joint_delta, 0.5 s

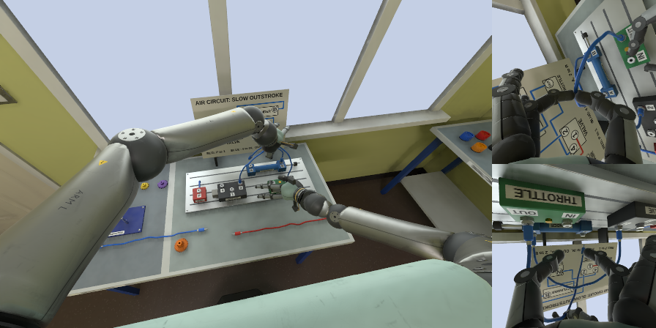R joints 13 52 -59 96 13 -16 -39, 577 -233 117, 81 31 -50, -35 94 0, 29, tips 0 -24 145, 23 103 129, 0 23 147, -23 98 133. L joints 78 -11 -99 55 -42 -22 109, 661 -235 257, 49 -38 -79, -62 49 -62, 0, tips 0 11 129, 23 -82 143, 0 -7 131, -23 -82 143. Torso joints 925. Base. Camera 130 -17 845, 61 -11 -79, -18 -98 0

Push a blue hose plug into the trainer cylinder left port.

R500390519433590457495501t500500500i500500500m500500500r500505495 L500500500500500500500499t500497498i500500500m500506496r500500500 B500500500
